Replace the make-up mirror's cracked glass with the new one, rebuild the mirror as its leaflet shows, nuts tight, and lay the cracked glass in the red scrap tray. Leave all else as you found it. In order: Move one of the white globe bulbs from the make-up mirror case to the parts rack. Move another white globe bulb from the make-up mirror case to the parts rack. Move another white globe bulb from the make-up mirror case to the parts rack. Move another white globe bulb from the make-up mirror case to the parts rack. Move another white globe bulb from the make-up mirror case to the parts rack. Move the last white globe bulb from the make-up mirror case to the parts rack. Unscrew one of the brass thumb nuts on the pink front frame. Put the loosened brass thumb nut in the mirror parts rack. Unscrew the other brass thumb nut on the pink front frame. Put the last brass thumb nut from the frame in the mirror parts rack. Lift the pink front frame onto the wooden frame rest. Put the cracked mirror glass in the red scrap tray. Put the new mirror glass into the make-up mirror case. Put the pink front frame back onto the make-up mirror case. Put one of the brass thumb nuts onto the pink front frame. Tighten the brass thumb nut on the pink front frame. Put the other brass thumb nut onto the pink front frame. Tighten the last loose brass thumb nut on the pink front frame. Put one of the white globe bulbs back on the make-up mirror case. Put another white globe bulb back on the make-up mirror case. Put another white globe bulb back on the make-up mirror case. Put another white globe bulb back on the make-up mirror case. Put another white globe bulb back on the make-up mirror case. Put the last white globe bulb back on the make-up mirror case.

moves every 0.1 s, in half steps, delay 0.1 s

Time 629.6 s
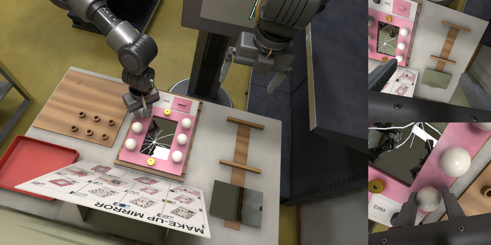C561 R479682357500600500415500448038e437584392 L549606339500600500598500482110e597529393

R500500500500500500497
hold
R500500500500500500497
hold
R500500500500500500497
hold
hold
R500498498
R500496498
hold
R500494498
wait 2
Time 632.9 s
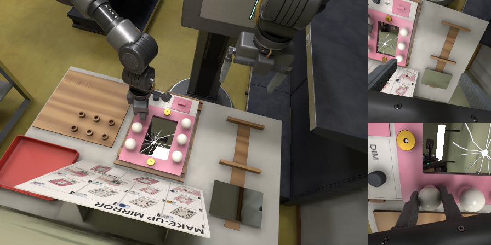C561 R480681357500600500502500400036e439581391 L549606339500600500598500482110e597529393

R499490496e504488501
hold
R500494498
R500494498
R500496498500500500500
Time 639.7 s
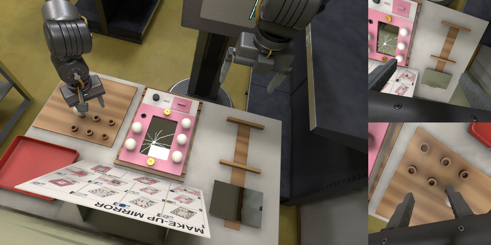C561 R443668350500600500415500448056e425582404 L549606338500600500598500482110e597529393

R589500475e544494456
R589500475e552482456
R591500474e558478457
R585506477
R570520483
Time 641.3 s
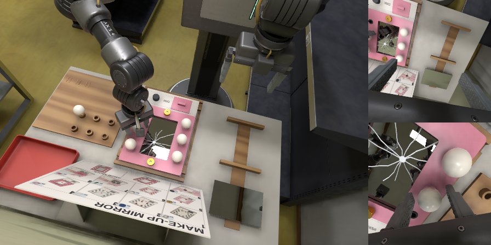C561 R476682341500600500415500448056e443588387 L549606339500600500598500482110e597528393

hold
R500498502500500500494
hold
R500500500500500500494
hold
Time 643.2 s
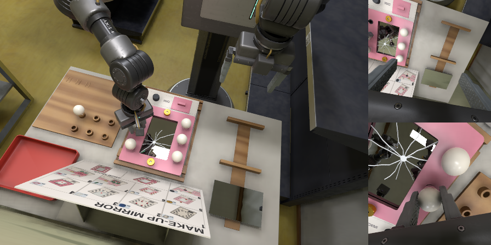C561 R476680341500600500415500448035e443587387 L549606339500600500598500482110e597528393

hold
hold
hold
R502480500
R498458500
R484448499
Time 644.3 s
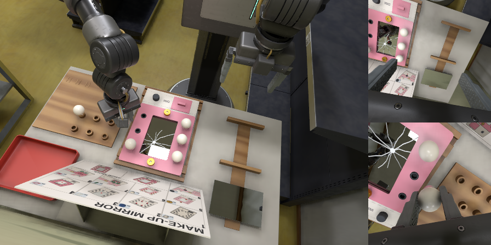C561 R461667341500600500415500448035e435580395 L549606339500600500598500482110e597528393

R413500503e474498524
R412500501
R413500503
R413500503
R415500504
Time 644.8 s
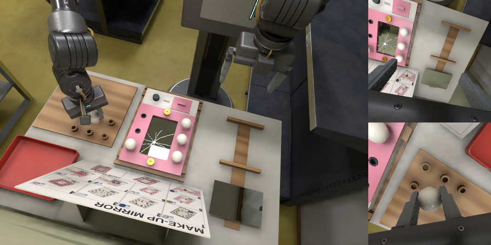C561 R437668342500600500415500448035e428581401 L549606339500600500598500482110e597529393

R419502503
R433514502
R445526502
R469536500e497518497
R490540500
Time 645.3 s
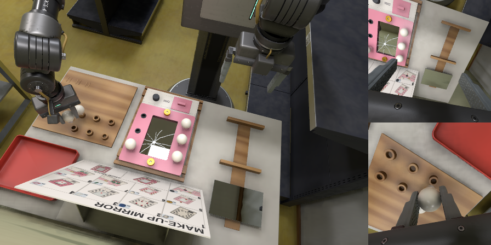C561 R419671342500600500415500448035e426585401 L549606339500600500598500482110e597529393

R500538500
R502530500
R502516500
hold
hold
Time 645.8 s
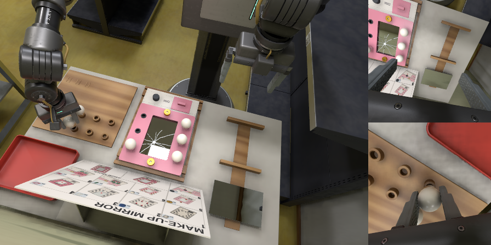C561 R418679342500600500415500448035e426589401 L549606339500600500598500482110e597529393

hold
hold
R500502500
R500504500
R500508500
R500510500
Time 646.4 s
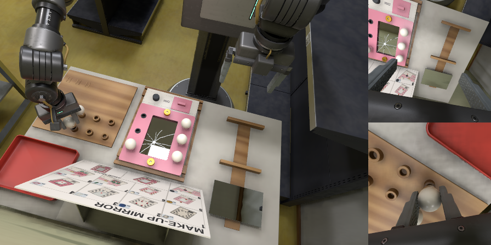C561 R418680342500600500415500448035e426590400 L549606339500600500598500482110e597529393

R500512500
R502510500
R502510500
R502510500
R500506500
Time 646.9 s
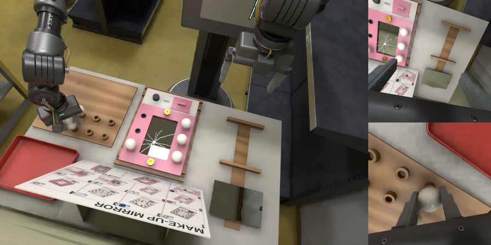C561 R419683342500600500415500448035e426592400 L549606339500600500598500482110e597529393

hold
hold
R500500500500500500521
hold
hold
hold
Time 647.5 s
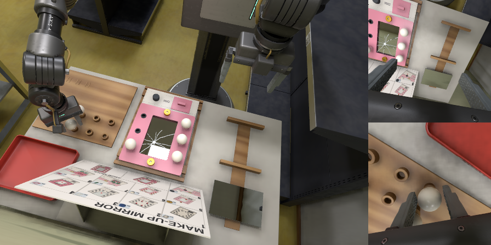C561 R418684342500600500415500448056e426592400 L549606339500600500598500482110e597529393

hold
R500498502
hold
hold
hold
R500478500 L505514485500488500500
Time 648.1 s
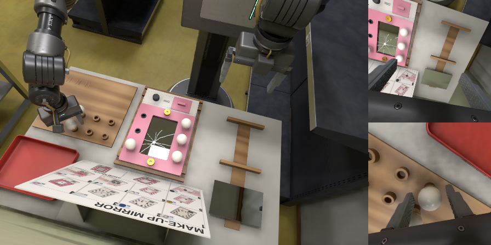C561 R418683342500600500415500448056e426592400 L549606339500600500598500482110e597529393

R502456500 L508530470500474500500
R507440494 L511538465500468500500
R519438492 L513538464500470500500
R546448484 L513538466500470500500
R571468478 L514538468500470500500
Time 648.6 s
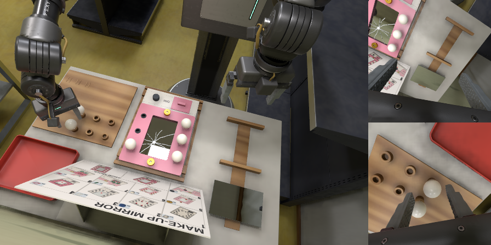C561 R423670340500600499415500448056e428584400 L551616330500600500600500508110e596535384

R582486474 L513538466498470500500
R583498470 L511538465498470500500
R588502471 L511538467500468500500
R588500473 L513536466500470500500
R590498472e550496465 L513536466500470500500
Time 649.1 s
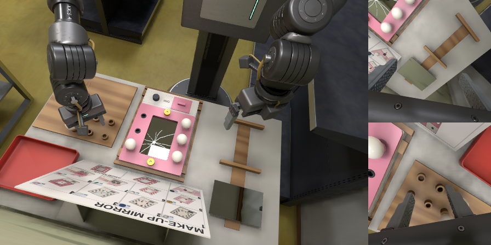C561 R446668333500600500415500448056e438583392 L555626321500600500593500537110e596542376

R592500470 L511536467498470500500
R590502470 L513536466498470500500e505538464
R582508474 L513534466500470500500
R565524480 L513538466500468500500
R546536484 L511538467500470500500e501544467
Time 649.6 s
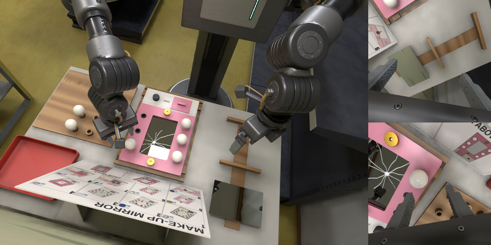C561 R469670326500600500415500448056e451585383 L558636312500600500578500562110e597553367

R523542493 L511538467500470500500
R508542498 L513538466500470500500e499550467
R500538500 L513536466498470498500
R498530500 L513536464498470498500
R498518500 L509536465500470500500
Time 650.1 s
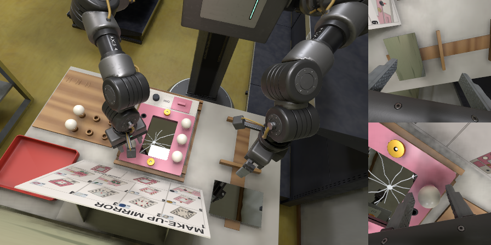C561 R472681325500600500415500448056e453592380 L562646302500600500558500582110e595566359

R500504500 L509536467500470500500e482558481
L510536469498470500500
L512536469500470500500
L512534469500470500500e469566490
L507530476498476500500e459578492
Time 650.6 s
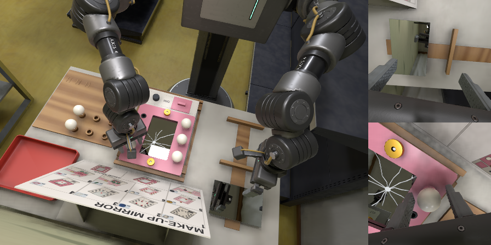C561 R472681325500600500415500448056e453592380 L564656293500600500532500595110e589582355

hold
hold
L502500502500500500500e494508501
hold
hold
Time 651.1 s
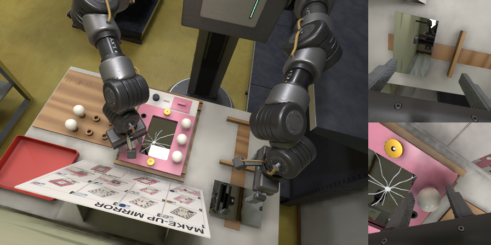C561 R472681325500600500415500448056e453592380 L565658292499600500527501596110e585589355

R500502500500500500494
hold
hold
R500498500500500500494
hold
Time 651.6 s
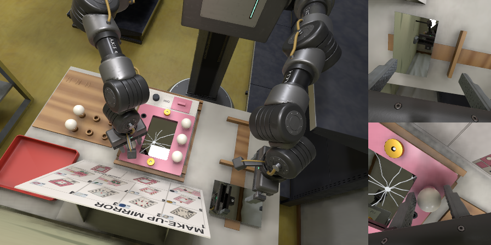C561 R472682325500600500415500448044e453592380 L565658292500600500527501596110e586589355

R500500500500500500494
hold
R498500500500500500494
hold
R498500498500500500494
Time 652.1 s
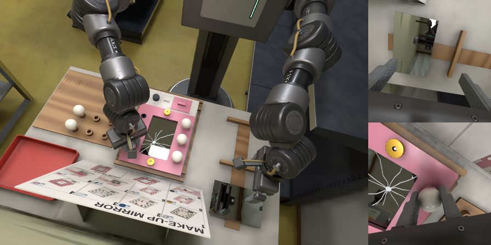C561 R472682325500600500415500448035e453592380 L565658292499600500527501596110e586589355

hold
R498500498500500500494
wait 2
R498496500
R498492500
R498488500
R498486500
hold
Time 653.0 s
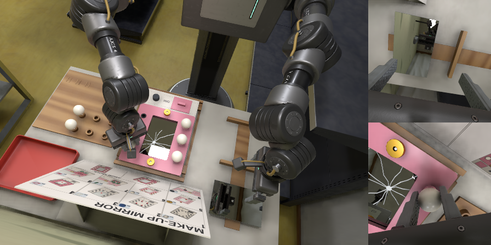C561 R472680325501600500415500448035e453591380 L565658292499600500527500596110e586589355

hold
hold
R498480500
R496458501
R483446508
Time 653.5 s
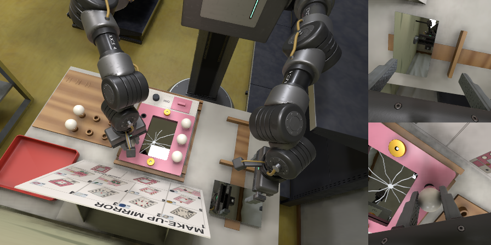C561 R471676325500600500415500448035e453588381 L565658292500600500527500596110e585589355

R465450516
R440466523
R420484528e452482535
R413494531
R415496533
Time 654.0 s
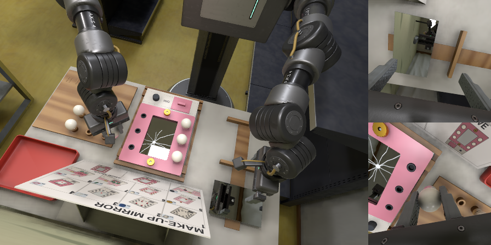C561 R454668331500600500415500448035e442582389 L565658292500600500527500596110e585589355

R417498532
R418502528
R427512524
R443524521
R466534512 L500500500
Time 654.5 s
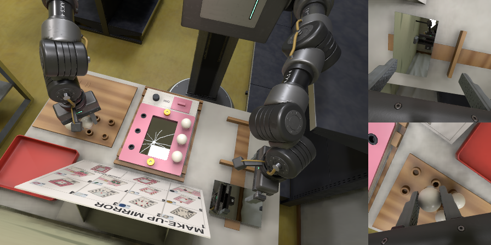C561 R434670338501600500415500448035e431584397 L565658292500600500527501596110e585589355

R487540505
R498538500
R502530500
R502518500
hold
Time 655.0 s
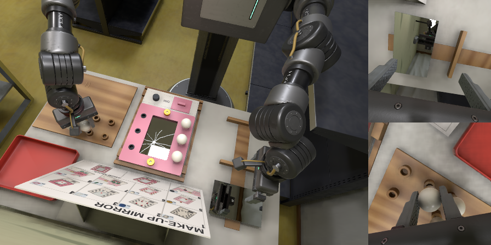C561 R432679339500600500415500448035e429590397 L565658292500600500527500596110e585589355

hold
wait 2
R502502500
R502504502
R502508502
R500510502
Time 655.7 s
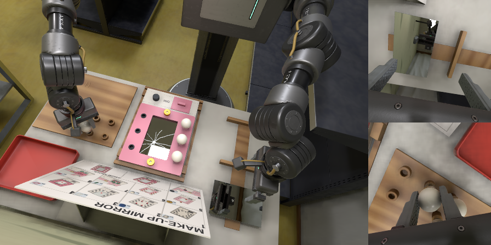C561 R433680339500600500415500448035e429590397 L565658292500600500527500596110e585589355

R500510500e502500498
R500510500
R500510502
R500510502
R500504500
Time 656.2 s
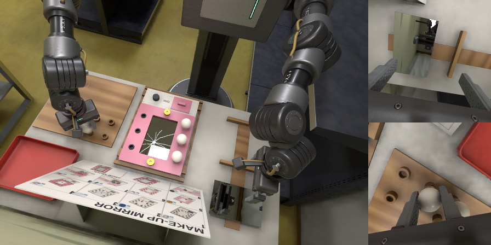C561 R433683339500600500415500448035e429591396 L565658292500600500527500596110e585589355

hold
hold
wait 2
R500500500500500500521
hold
hold
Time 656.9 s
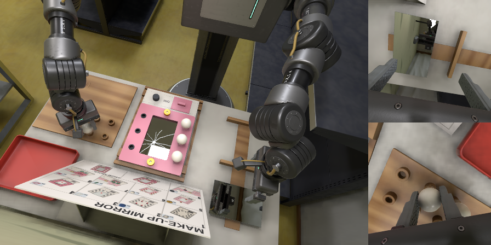C561 R433683339500600500415500448042e429592396 L565658292500600500527500596110e585589355

hold
hold
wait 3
R500478502
R502456502
R508438500
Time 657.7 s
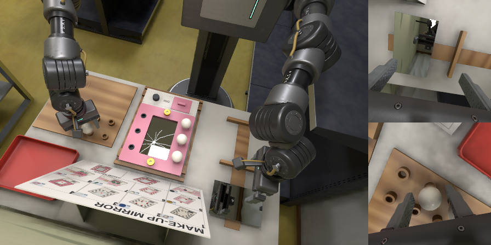C561 R433680339500600500415500448056e429589397 L565658292500600500527500596110e585589355

R521436504
R550450505
R577470506e516474497
R590486507
R592496509
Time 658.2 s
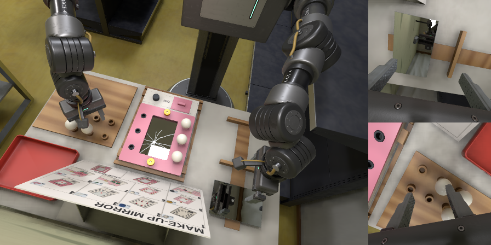C561 R446668340500600499415500448056e432582397 L565658292500600500527500596110e585589355

R590498509e527486482
R592498509e536476478
R592498509
R592502509
R592504511
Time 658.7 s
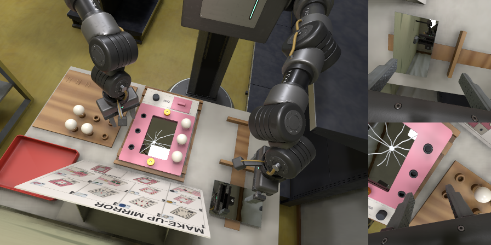C561 R470667342500600500415500448056e441579391 L565658292500600500527501596110e585589355

R590502511
R590500511500500500500e547494473
R591500513
R593498513
R590498511
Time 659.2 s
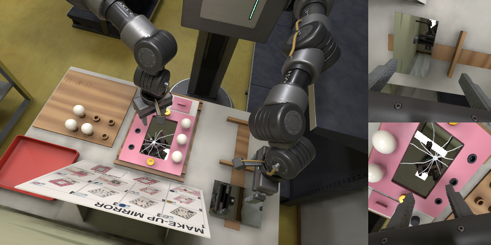C561 R495668345500600500415499448056e454578383 L565658292500600500527500596110e585589355

R588502510
R586508508e562502474
R571522505
R550536504
R527544502
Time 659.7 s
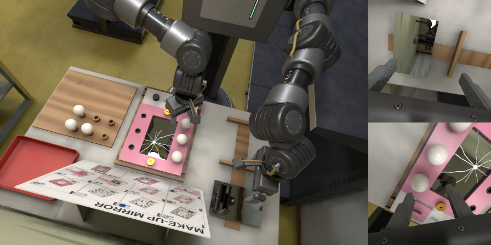C561 R517671348499600500415499448056e469581376 L565658292499600500527501596110e585589355

R506546499
R500540498
R500532498
R502518500
hold
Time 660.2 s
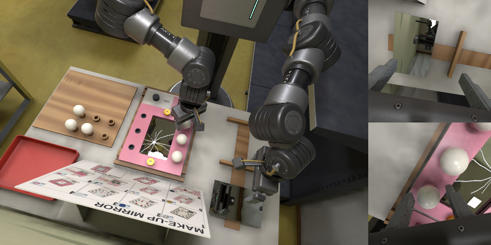C561 R519681347500600500415500448056e470588374 L565658292500600500527501596110e585589355

R500500500
hold
R498500500500500500494
hold
hold
R500498500500500500494
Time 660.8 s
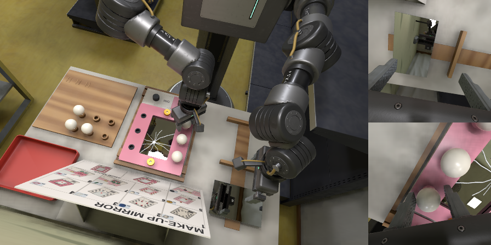C561 R519682347500600500415500448050e470588374 L565658292499600500527500596110e585589355

hold
R500500500500500500494
hold
R498500500500500500494
hold
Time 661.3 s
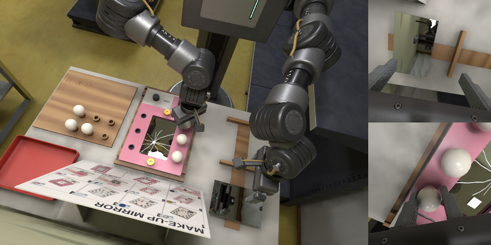C561 R519682347500600500415500448035e470588374 L565658292499600500527501596110e585589355

R498500498500500500494
hold
R498500498500500500494
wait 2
R498496498
R498492500
R498488500
R498486500
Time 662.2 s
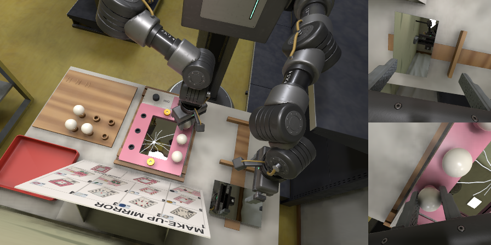C561 R519681347500600500415500448035e470588375 L565658292499600500527500596110e585589355

hold
hold
hold
hold
R500478500
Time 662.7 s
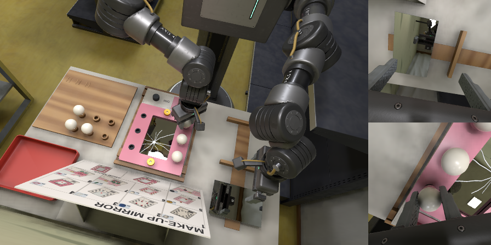C561 R519680347500600500415500448035e470587375 L565658292499600500527500596110e585589355

R496456501e498464511
R480446502
R458450503
R433466502
R415484504
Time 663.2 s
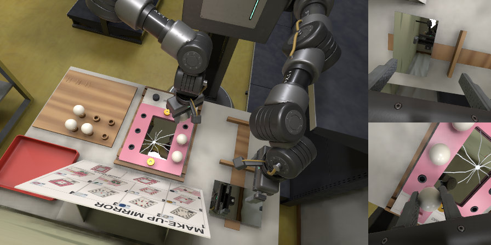C561 R511668348500600500415500448035e462579380 L565658292499600500527501596110e585589355

R410496507
R408500508e433494533
R410500507
R408500508
R408502508
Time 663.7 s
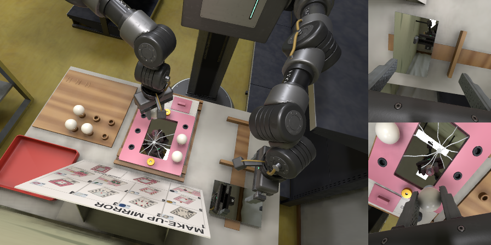C561 R486668350500600500415500448035e444578389 L565658292499600500527501596110e585589355

R407502506
R407500506
R408498508e454496543
R411496507
R411496507
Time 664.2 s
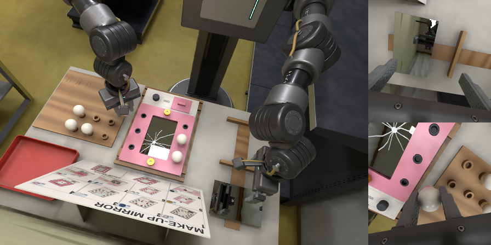C561 R461668351500600500415500448035e430579400 L565658292499600500527500596110e585589355

R410500507
R410506507
R422514507
R438522507e481510518
R462532504
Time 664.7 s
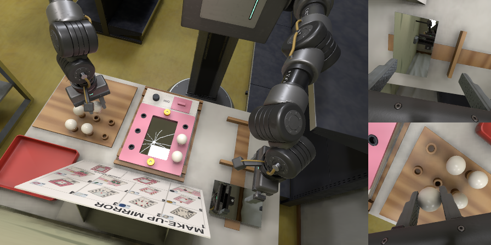C561 R438671353501600500415501448035e421582408 L565658292500600500527501596110e585589355

R482538502
R494538501
R498530500
R500516500
hold
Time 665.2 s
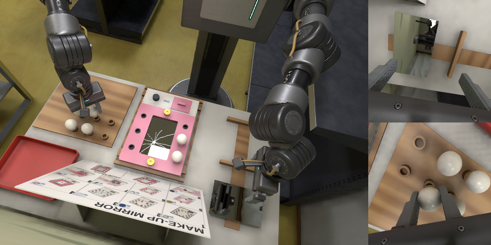C561 R436679353500600500415500448035e420586408 L565658292500600500527500596110e585589355

hold
hold
hold
R502502500
R502504500
R502506500
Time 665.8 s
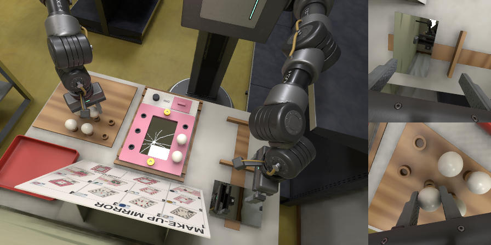C561 R436680353500600500415500448035e420587408 L565658292500600500527500596110e585589355

R502510500
R500512500
R500512502
R500510502
R502510502
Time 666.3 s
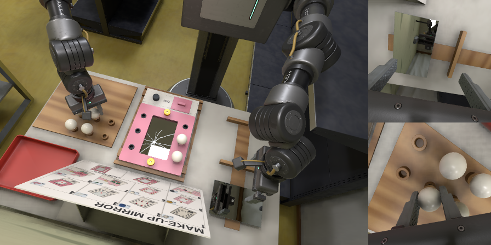C561 R436683354500600500415500448035e420588407 L565658292500600500527501596110e585589355

R502506500
hold
hold
R500500502500500500521
hold
hold
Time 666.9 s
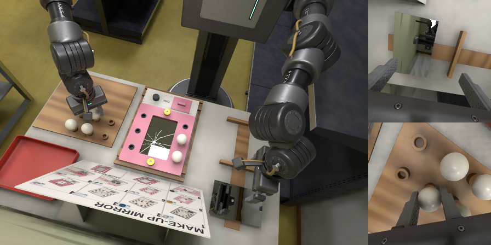C561 R436684354500600500415500448037e420589407 L565658292500600500527500596110e585589355

hold
hold
hold
R500480500
R502458500
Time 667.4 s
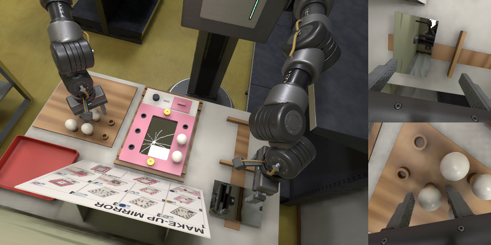C561 R436682354500600500415500448056e420588407 L565658292500600500527500596110e585589355

R508440498
R518436496e511458504
R543450489
R565470480
R580486474
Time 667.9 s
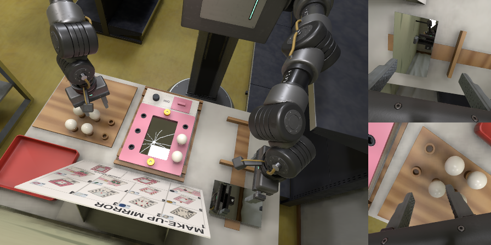C561 R445669351500600500415500448056e425580405 L565658292500600500527501596110e585589355

R585496475
R585500475
R585500475e550494456
R587500475
R589500475
